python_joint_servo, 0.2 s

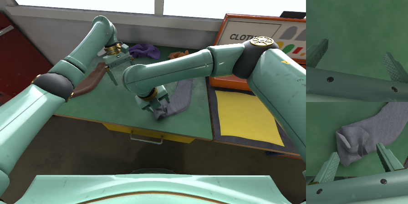R joints 97 5 -102 102 122 -125 119, 422 -28 860, 15 -35 -93, 36 -85 38, 74. L joints 76 13 -45 52 128 -146 -50, 578 138 876, -33 -26 -91, -64 77 1, 109. Torso joints 260. Base. Head 0 57. Camera 169 0 1281, 54 0 -84, 0 -100 0
right.servo_j([1.691, 0.084, -1.774, 1.774, 2.123, -2.184, 2.071])
right.gripper.move(0.074)
left.servo_j([1.324, 0.227, -0.780, 0.914, 2.241, -2.546, -0.874])
left.gripper.move(0.109)
torso.move(0.260)
base.move(0.000, 0.000, 0.000)
head.move(0.001, 0.999)

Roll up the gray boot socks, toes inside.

right.servo_j([1.704, 0.125, -1.715, 1.807, 2.146, -2.154, 2.036])
left.servo_j([1.325, 0.227, -0.780, 0.913, 2.241, -2.546, -0.875])
head.move(0.004, 0.997)
